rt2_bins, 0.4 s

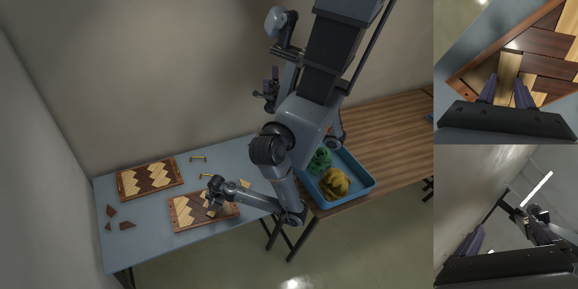R 267 -229 557, 17 13 98, -8 99 -12, 94. L 226 266 36, 0 0 -100, 99 13 0, 38. Camera -141 854 1305, 36 -56 -75, -82 -57 4

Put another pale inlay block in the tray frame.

0 128 128 128 128 128 128 0 128 129 127 128 128 128 164
